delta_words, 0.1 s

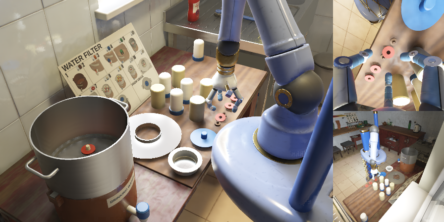R 198 729 956, 1 100 0, -88 1 48, 65, tips 0 -49 147, 32 18 139, -31 18 138. Base. Camera 805, -1 62 79, 100 1 0

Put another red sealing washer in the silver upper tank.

R right 1 down 14 tipaway 0 close 11t500512492i496498494m503498495 B500500500
